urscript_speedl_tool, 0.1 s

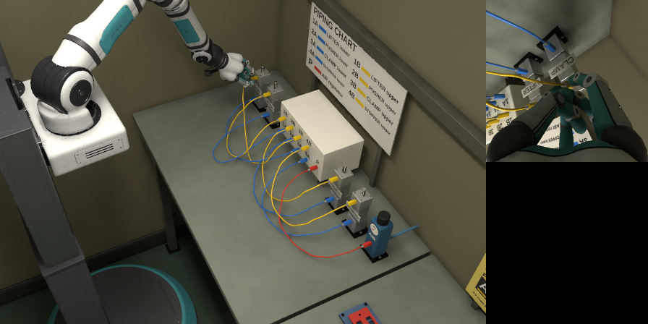R 22 1249 1588, 63 71 31, 64 -70 31, 17, tips 0 30 92, 15 -5 147, -1 -6 126, 7 -11 109, -15 -5 147. Base. Camera 1398, 0 73 68, 100 0 0

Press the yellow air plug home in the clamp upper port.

speedl(in_tool([0.004, -0.001, -0.049, 0.00, 0.00, 0.00]), a=5)
rq_move(214)
set_thumb([0.000, 0.000, 0.000])
set_index([0.000, 0.000, 0.000])
set_middle([0.000, 0.000, 0.000])
set_ring([0.000, 0.000, 0.000])
set_little([0.000, 0.000, 0.000])
set_base([0.000, 0.000, 0.00])
